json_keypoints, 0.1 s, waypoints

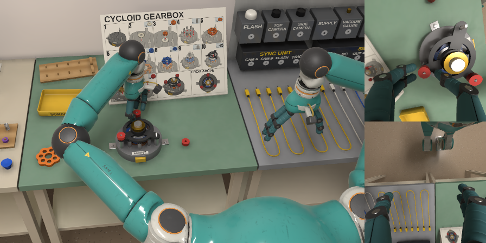R 346 -136 205, 0 0 -100, 0 100 0, 126, tips 0 -75 146, 12 74 147, -12 74 147. L 579 276 89, 3 -1 -100, -91 42 -3, 35, tips 0 27 145, 12 -26 146, -12 -25 146. Base. Camera -418 302 1081, 68 -12 -72, -13 -99 4
{"right": {"points": [346.2, -135.8, 325.5, 346.2, -208.8, 205.5, 346.3, -62.7, 205.5], "thumb": [0.0, -74.9, 145.6], "index": [11.5, 73.6, 146.7], "middle": [-11.5, 73.6, 146.7]}, "left": {"points": [575.3, 277.9, 208.9, 553.9, 287.8, 88.0, 604.3, 264.7, 89.9], "thumb": [0.0, 27.0, 145.3], "index": [11.5, -25.7, 146.3], "middle": [-11.5, -25.5, 146.4]}, "base": [0.0, 0.0, 0.000]}

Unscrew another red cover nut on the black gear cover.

{"right": {"points": [346.1, -135.9, 325.4, 346.1, -208.9, 205.4, 346.2, -62.8, 205.5]}, "left": {"points": [574.9, 277.3, 207.0, 554.0, 286.5, 86.0, 603.8, 264.6, 88.0], "thumb": [0.0, 24.5, 145.3], "index": [11.5, -23.7, 146.3], "middle": [-11.5, -23.1, 146.4]}, "base": [0.3, -0.1, 0.000]}
